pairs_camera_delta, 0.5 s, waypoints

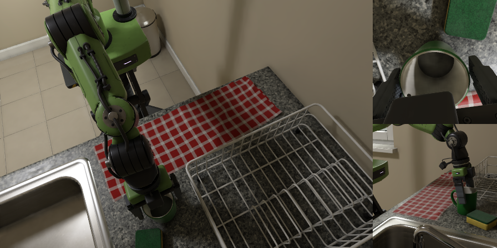R -69 200 597, 14 64 75, -90 39 -17, 94. Camera 1598, -5 -50 -87

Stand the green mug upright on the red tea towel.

position x=+2 y=+10 z=+12 rotation rx=-0.2 ry=+0.1 rz=-0.1
